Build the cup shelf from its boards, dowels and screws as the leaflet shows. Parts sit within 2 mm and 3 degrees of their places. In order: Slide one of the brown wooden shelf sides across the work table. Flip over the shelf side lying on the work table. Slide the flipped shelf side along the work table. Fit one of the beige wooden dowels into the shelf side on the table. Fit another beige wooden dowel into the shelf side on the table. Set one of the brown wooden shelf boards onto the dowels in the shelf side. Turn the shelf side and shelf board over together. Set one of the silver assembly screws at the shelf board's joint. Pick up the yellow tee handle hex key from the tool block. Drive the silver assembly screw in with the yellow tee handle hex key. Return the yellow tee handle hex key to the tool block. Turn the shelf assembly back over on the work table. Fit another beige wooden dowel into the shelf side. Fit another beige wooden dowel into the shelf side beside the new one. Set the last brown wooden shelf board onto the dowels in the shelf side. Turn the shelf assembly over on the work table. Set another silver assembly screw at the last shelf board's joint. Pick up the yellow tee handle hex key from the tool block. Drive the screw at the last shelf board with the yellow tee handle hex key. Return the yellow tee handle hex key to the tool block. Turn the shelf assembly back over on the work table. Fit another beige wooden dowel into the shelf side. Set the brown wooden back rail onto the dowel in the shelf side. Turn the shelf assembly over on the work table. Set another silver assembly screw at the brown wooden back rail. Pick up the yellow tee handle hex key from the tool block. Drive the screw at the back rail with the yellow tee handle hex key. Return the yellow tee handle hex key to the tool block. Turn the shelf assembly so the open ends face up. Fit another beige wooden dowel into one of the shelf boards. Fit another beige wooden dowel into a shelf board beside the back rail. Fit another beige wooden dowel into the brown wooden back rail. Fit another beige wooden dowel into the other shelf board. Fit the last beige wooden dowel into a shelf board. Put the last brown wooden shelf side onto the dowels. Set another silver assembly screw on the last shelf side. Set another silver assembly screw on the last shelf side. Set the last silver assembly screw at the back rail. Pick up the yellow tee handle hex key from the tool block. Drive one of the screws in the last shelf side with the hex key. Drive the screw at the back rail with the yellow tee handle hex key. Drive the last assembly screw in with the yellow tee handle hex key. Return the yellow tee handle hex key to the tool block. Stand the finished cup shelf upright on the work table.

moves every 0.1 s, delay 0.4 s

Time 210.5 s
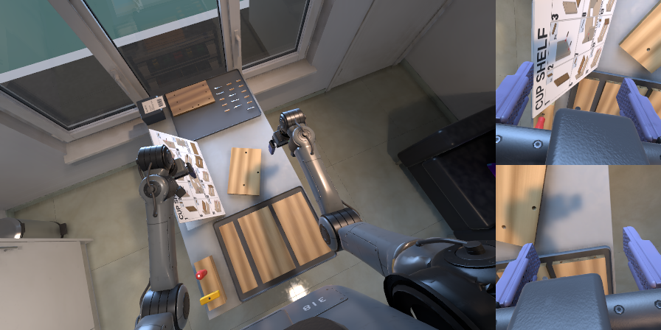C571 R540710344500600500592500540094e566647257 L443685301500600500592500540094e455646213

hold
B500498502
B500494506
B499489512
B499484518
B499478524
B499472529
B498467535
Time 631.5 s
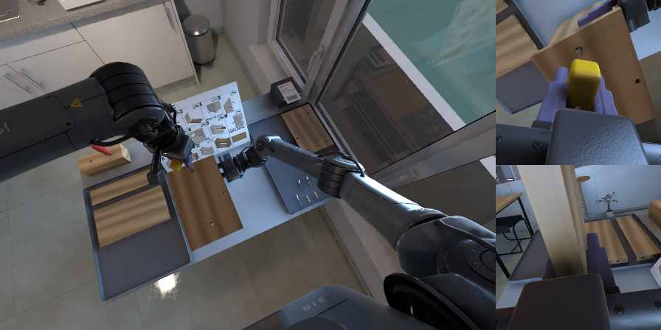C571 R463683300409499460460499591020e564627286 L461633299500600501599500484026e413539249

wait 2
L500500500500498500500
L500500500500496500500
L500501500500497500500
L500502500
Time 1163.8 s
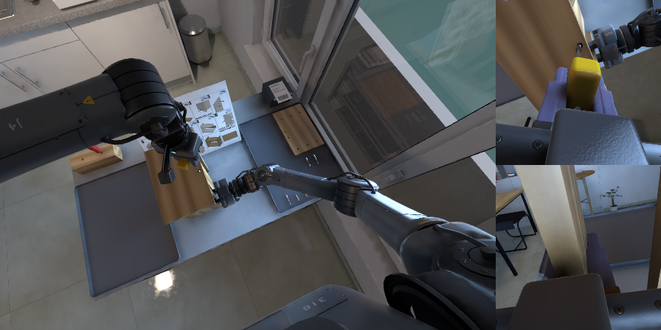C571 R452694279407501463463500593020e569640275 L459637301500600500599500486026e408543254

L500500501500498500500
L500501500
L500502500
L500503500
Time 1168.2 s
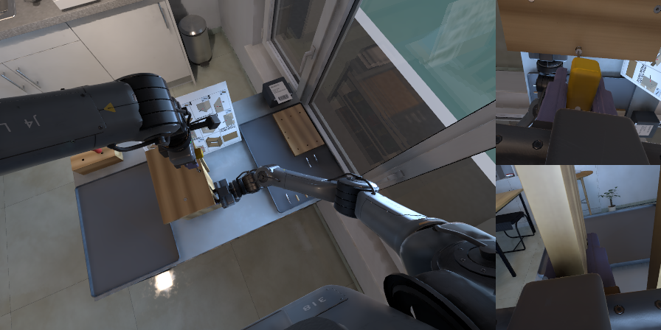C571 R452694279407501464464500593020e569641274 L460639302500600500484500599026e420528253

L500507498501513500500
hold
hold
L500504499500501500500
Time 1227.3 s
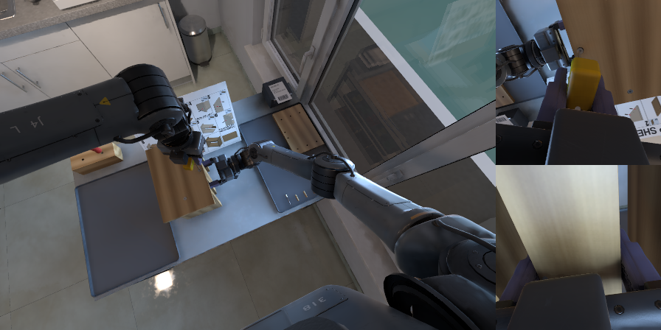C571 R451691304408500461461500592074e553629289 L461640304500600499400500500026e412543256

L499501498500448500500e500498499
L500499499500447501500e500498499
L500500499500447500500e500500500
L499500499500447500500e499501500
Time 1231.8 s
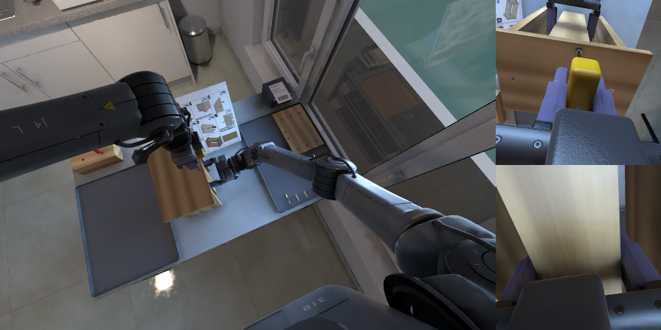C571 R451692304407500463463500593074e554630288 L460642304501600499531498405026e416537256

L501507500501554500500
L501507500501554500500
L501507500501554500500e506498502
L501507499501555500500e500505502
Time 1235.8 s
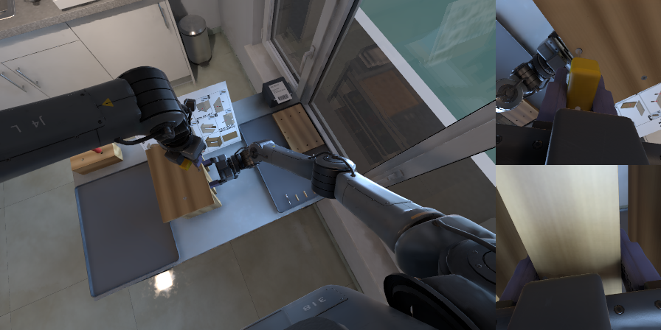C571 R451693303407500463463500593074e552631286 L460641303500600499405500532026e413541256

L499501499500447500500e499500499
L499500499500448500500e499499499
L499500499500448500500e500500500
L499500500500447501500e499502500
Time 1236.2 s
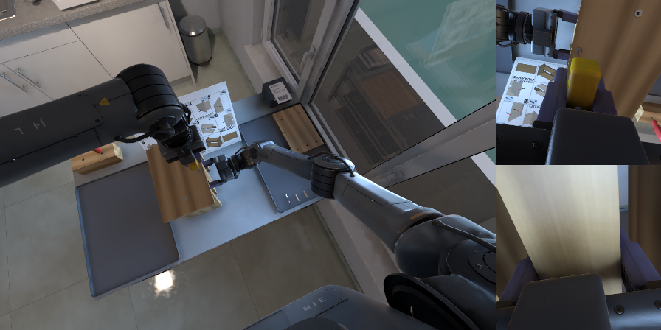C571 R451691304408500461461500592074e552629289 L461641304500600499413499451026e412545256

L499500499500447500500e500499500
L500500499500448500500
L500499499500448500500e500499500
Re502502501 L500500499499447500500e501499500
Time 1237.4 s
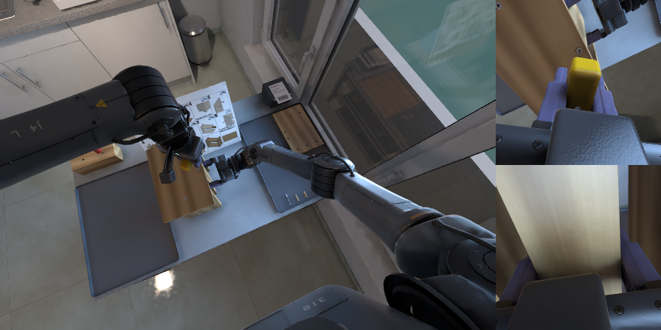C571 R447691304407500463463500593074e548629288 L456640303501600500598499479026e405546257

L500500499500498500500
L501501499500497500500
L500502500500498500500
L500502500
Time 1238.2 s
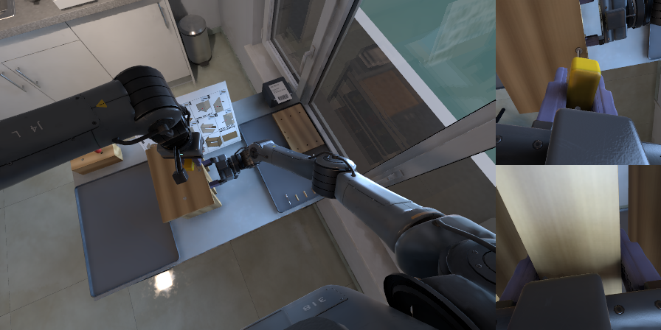C571 R456693305408500461461500592074e558632290 L465643304500600500600500501026e415549256

L500503499
hold
hold
L499504499
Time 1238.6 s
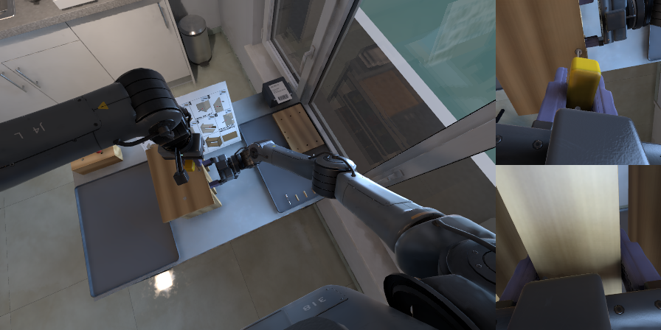C571 R456693305408500461461500592074e558632290 L465644304500600500600500501026e414549256

L499505499499501500500
L499506499499507500500
L499506499500513500500e502497501
L499506499500516500500
L500506499500518501500
L500506499500513501500
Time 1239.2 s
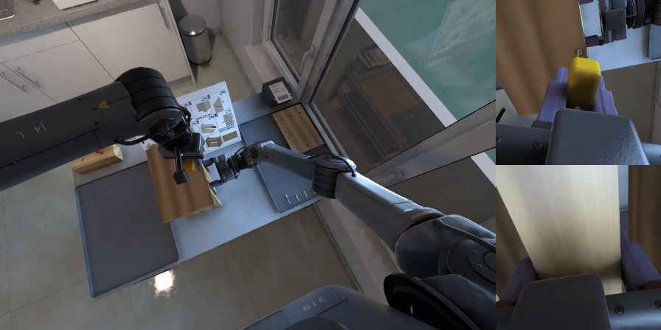C571 R451693303407500463463500593074e552631286 L460643302501600499600499497026e409549256

hold
L500506498501505500500
hold
L500506499
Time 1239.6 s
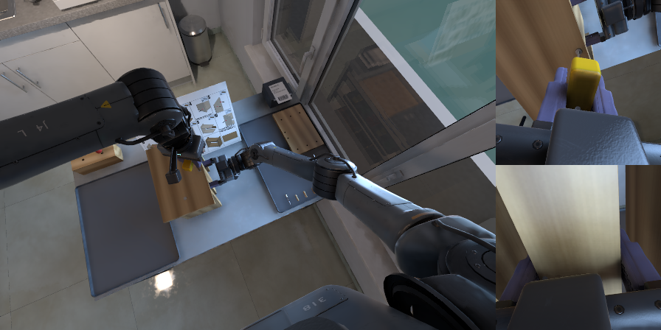C571 R451692304407500463463500593074e554630288 L460642303500600499598500482026e411546256

L500506499500506500500
L500506499500512500500
L500506499500517500500
L500505499500520500500
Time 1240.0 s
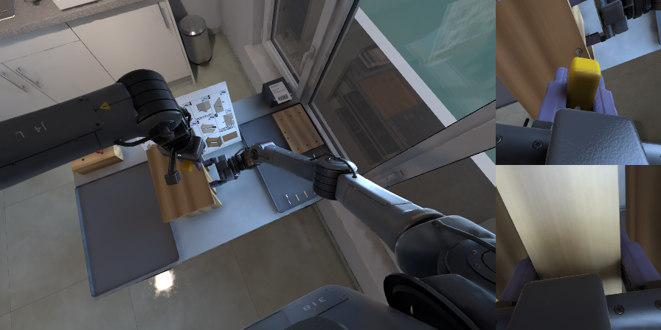C571 R451691304407500464464500593074e554630288 L460642303500600500598500480026e411546256

L500505499500522500500
L500505499500522500500
L500506499500521500500e505495501
L500506499500521500500
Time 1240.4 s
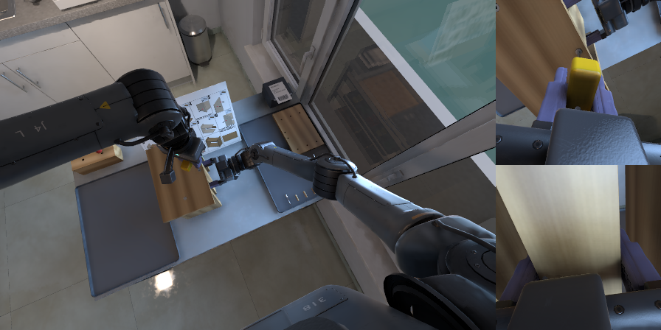C571 R451691304407500464464500593074e554630288 L460642303501600500595499467026e411545256

L501506499500522501500
L501506499501522501500
L500506499501522500500
L500506500500521499500
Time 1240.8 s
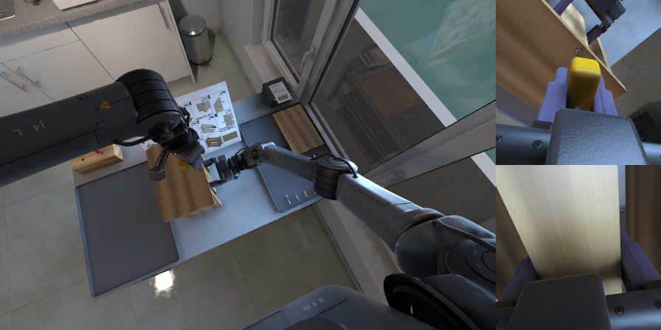C571 R451693303406500465465500594074e554632285 L459644302501600499582499443026e410545256

L500506500500521500500
L500506500500521500500
L500506500501522500500
L500506500501522500500
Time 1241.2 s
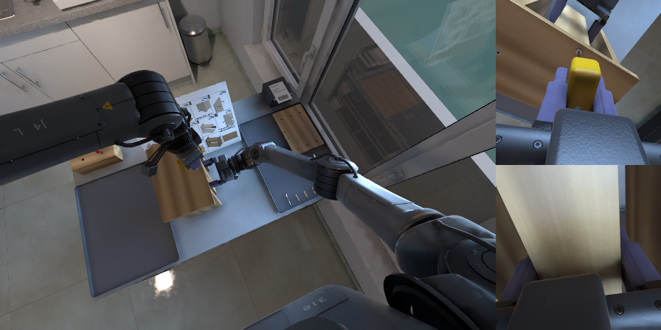C571 R451693303406500465465500594074e554632285 L460643302500600499564499423026e412543256

L500506500501522500500e505495501
L500506500501521500500
L500506500501521500500
L500506500501522501500
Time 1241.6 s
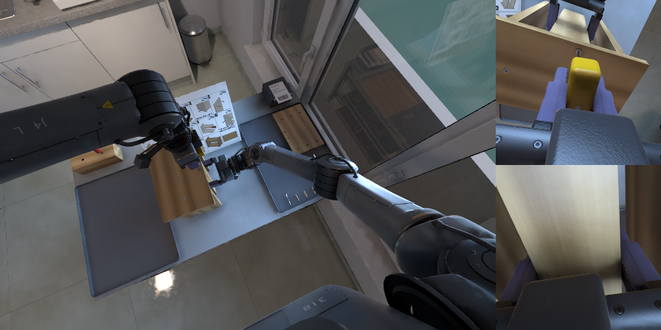C571 R451693303406500466466500594074e554632285 L459643303501600499542499409026e412541256

L500506500501522501500
L500506500501521500500
L500506500501521500500
L501506500501522500500
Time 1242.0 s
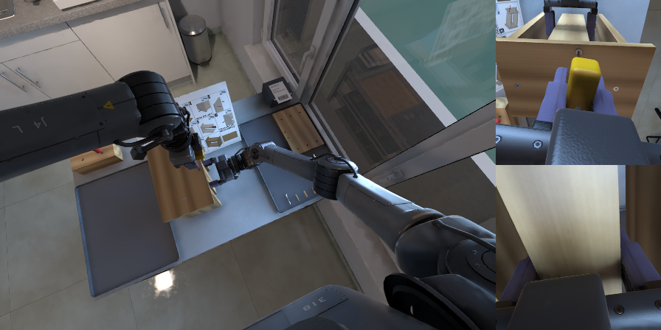C571 R451693303406500465465500594074e554632285 L459643303501600498517498402026e414539255

L501506500501522500500e506495501
L501506500501522500500
L501506499501522500500
L501506499501521500500
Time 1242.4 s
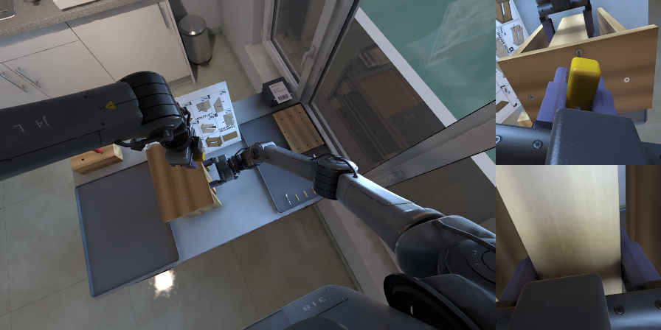C571 R451693303406500465465500594074e554632285 L459643303501600498492498400026e415537256

L501506499501521500500
L501506500501522500500
L501506500501522500500
L501506500501522500500
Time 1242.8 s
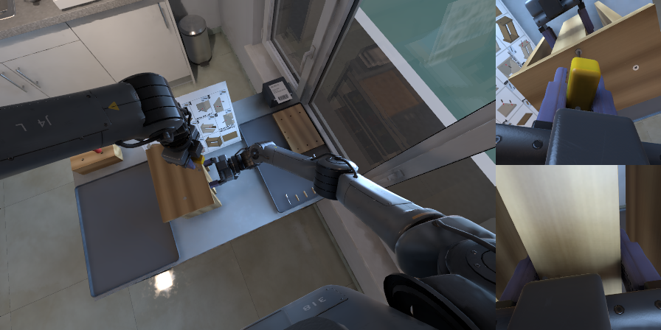C571 R451693303406500465465500594074e554632285 L460643303500600499466499406026e417535255

L501506500501522500500
L501506500501522500500
L501506499501521500500
L501506499501521499500e498504502
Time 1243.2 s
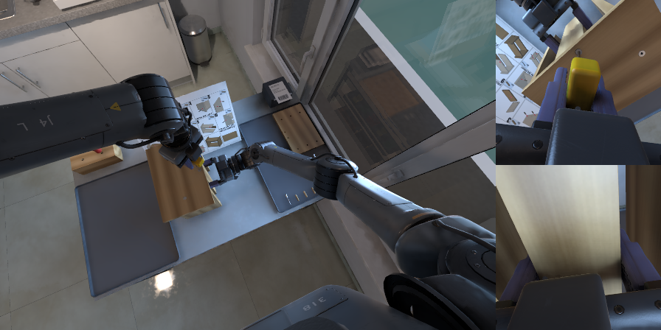C571 R451693303406500465465500594074e554632286 L460643303500600499443499418026e418533255

L501507499501522499500
L501507500500522500500
L501507500500522500500
L501507499501521499500
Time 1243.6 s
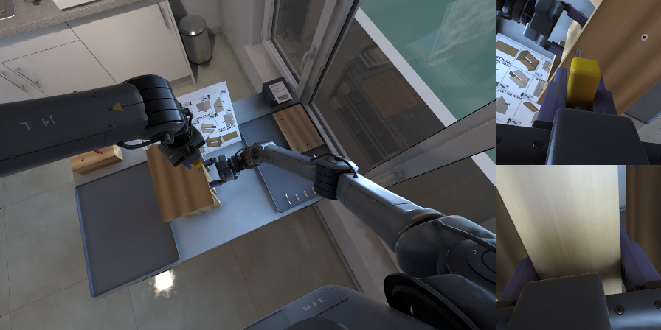C571 R451693303406500465465500594074e554632286 L460644303500600499424499435026e420532255

L501507499501521499500e498504500
L501507499501522500500e497508501
L502507499501522500500
L501507499501522500500
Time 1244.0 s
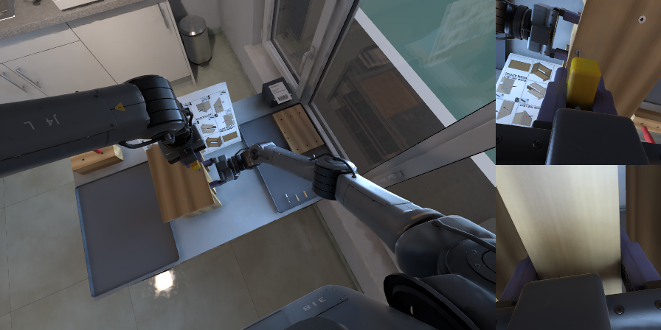C571 R451692304407500463463500593074e554630288 L460642304500600498411499455026e422530256

L501507499501522499500
L501507498501518499500
R500500499500500500500 L500500500500499500500
L500500500
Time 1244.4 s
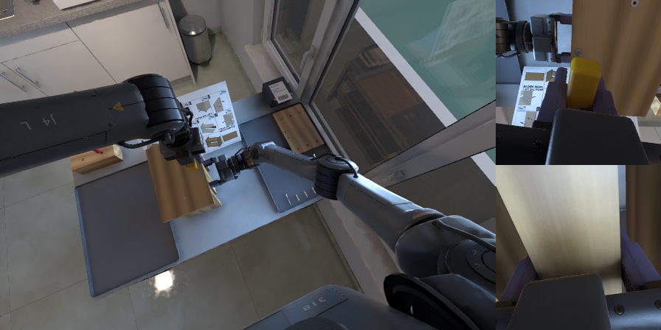C571 R451692303406500465465500594074e554632285 L460643303499600499402499481026e420532255

R500500500
hold
hold
L500498500
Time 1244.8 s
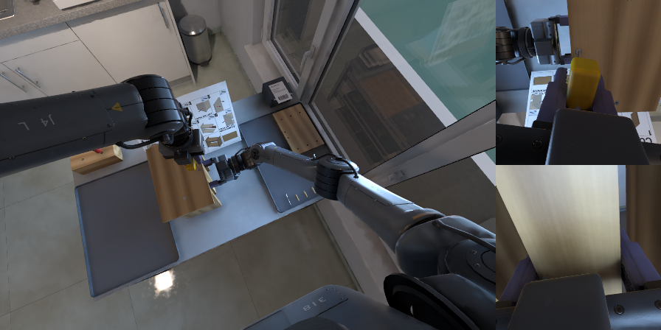C571 R451692303406500466466500594074e554632285 L460643303500600498401500488026e420532255

L500496500
L499494500500499500500
R500500500500500500520 L499493500500498500500
L497492499500495500500
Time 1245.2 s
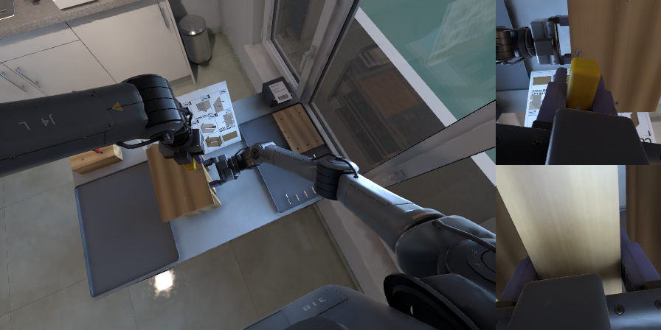C571 R451692303406500466466500594074e554632285 L460643303500600499401500489026e420532255

L494492499500492500500
L490494498500488500500
L489495497500484500500
L489495497500483500500
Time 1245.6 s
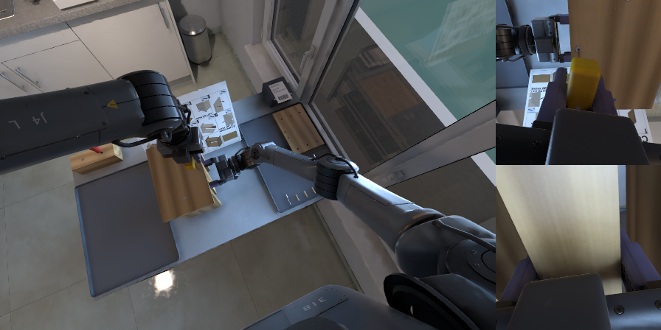C571 R451692303406500466466500594074e554632285 L460641303500600499401500486026e419530255

R502501501 L489495497499483501500
R509500503 L488495497499483501500e493498494
R515500505 L488495498500483500500
R519501507 L489495498500483500500
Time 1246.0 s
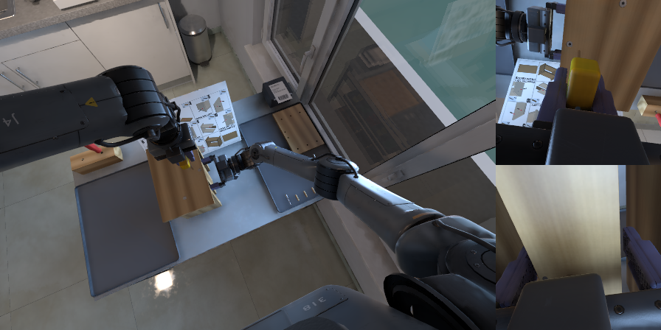C571 R450692303406500466466500594094e554632285 L455638302500600499406500466026e415530252

R521501508 L489495497500483501500
R523500508 L488496497500483500500
R523500507500499500460 L486497497500483500500
R520501499500500500460 L482499496500483500500
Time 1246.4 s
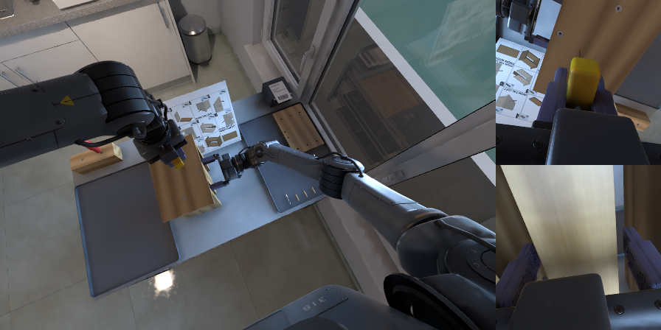C571 R455692305406500466466500594094e558632286 L450635301500600499418499442026e411529249

R518501489500500500460 L479502495500484500500
R518503479 L476504494500484500500e487502490
R517502476 L474504495500483501500
R516502474 L473503495500483501500
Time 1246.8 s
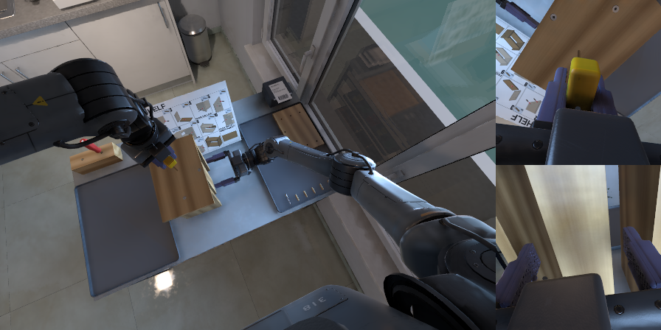C571 R465692308406500465465500594094e564631288 L444633300500600499436499423026e406530246

R515502474 L473504494500483500500
R512501478 L473504494500483500500
R509501484500500500461 L473505494500483501500e481514487
R505501492 L473505494500483501500
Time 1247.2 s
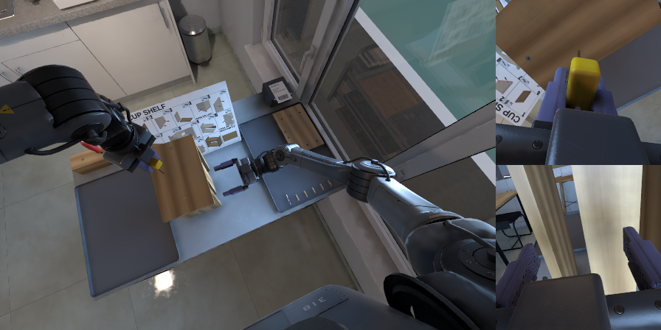C571 R473693299406500466466500594094e577634283 L433635298500600499458499409026e400532242

L473506493500483500500
L473505494500483500500
R500500500 L475504495500484500500
L485502497500490500500
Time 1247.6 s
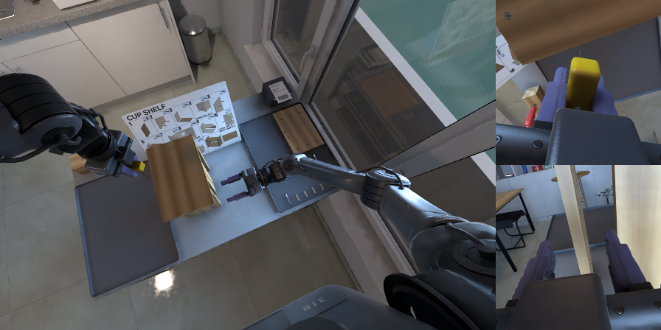C571 R477694290406501466466500594050e586636277 L421637295500600499484499401026e392536236

hold
hold
hold
L489502498500493500500
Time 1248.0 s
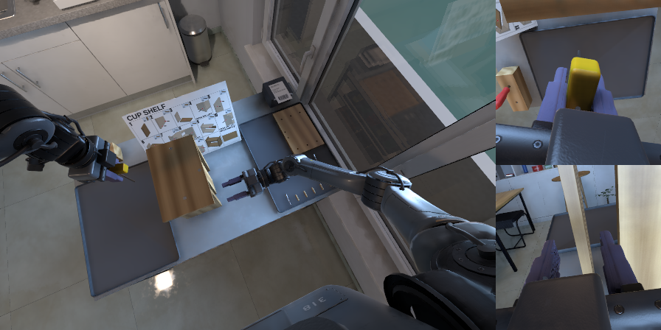C571 R478694290406500466466500594047e587636277 L410640293501600499508499400026e386540230

L480504496500486500500
L479508497500484500500
L482512499500483501500
L485515500500483501500
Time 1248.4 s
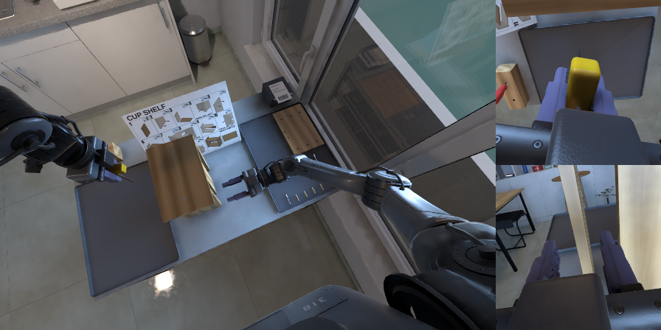C571 R478694290406500466466500594047e587636277 L409640293500600499511499401026e385540230

L487516501501483500500
L489518502501483500500
L489518503500483500500e500510504
L489518502500483500500
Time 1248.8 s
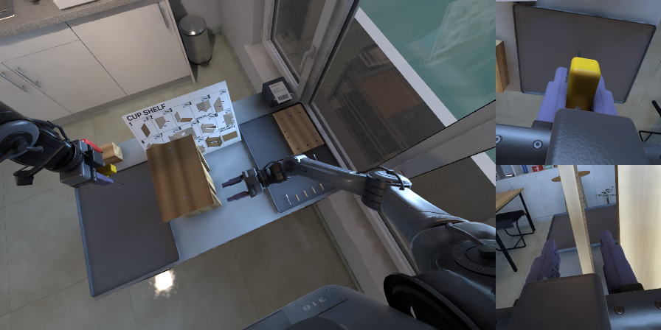C571 R478694290406500466466500594047e587636277 L400644292500600499536499407026e382544227

L489517501500483501500
L489517502500483500500
L489516503500483500500
L489516502500483500500
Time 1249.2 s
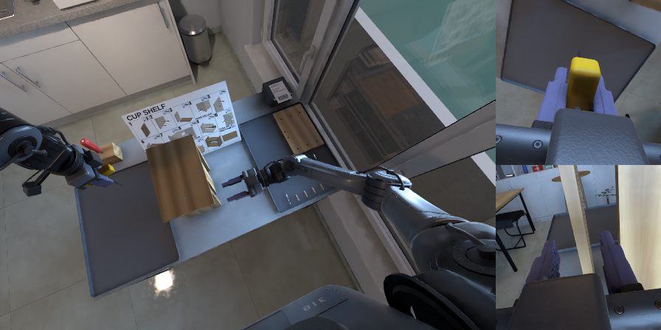C571 R478694290406500466466500594047e587636277 L395652293500600499559499419026e381549228

L490516501501484500500
L490517501501484501500
L490518501500483501500
L490518502500483500500
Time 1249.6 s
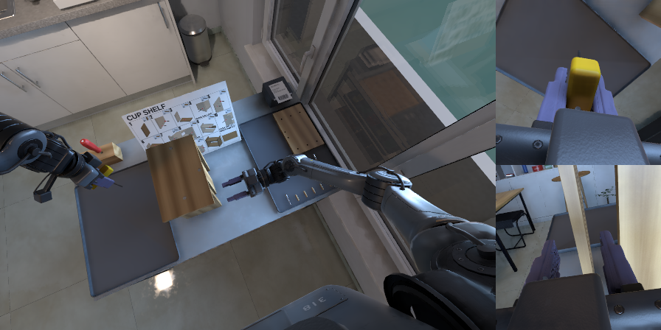C571 R478694290406500466466500594047e587636277 L390659294500600499578499438026e381555229

L489517502500483500500e502512504
L489517501500483500500
L489518501501483500500
L490519500501483500500
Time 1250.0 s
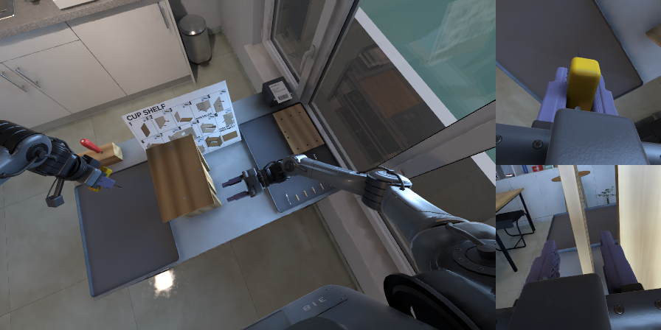C571 R478694290406500466466500594047e587636277 L386667294500600500592500460026e380561230

L491519498500483500500
L492521497500483500500
L492523497500483501500
L492522497500484501500e503513502
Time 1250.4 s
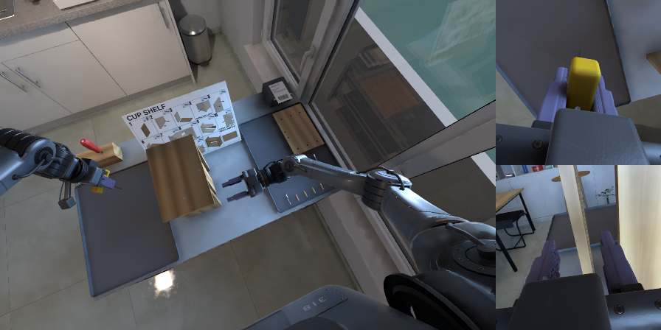C571 R478694290406500466466500594047e587636277 L381676295500600500599500486026e381567231

L493520497501484500500
L492520497501485500500
L492520497500486500500
L495515498500489500500
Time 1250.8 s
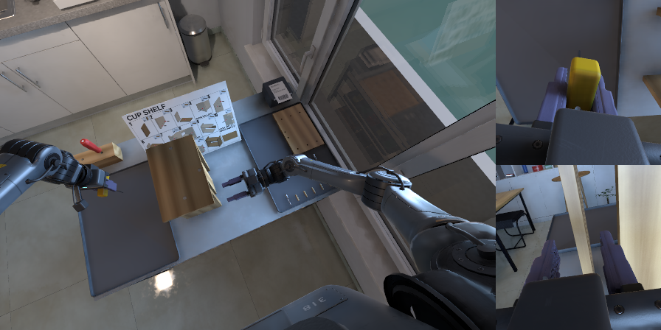C571 R478694289406500466466500594047e587636277 L377685294500600500599500512026e382575232

L497509499500493500500
L498505499500497500500
hold
hold
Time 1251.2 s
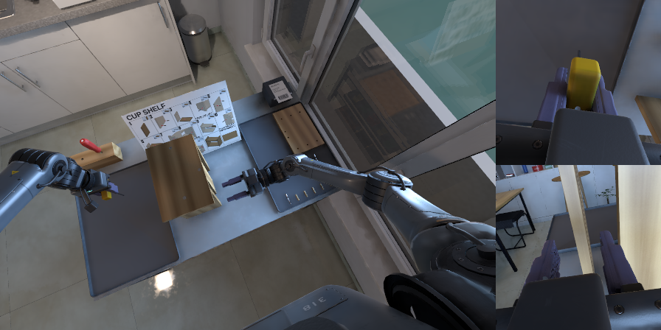C571 R478693290406500466466500594047e587636277 L374694292500600500594500534026e383581232

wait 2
R501500499
B502501500
R502500499
R502499499 L499499501 B503502500
R504500497 B504502500
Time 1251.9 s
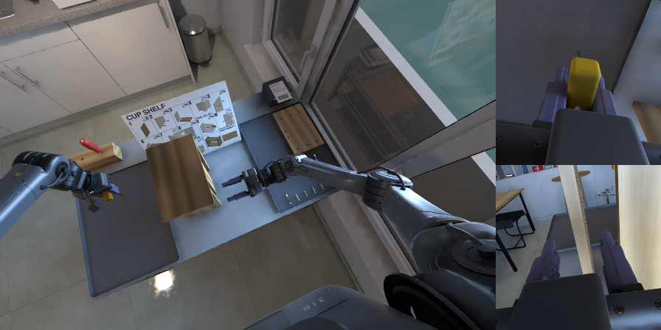C571 R478693290406500466466500594047e587636277 L373696292500600500592500538026e384583233

R504500496 B505503500
R505500497 B505503500
R505500496 B506504500
R506500496 B506504500
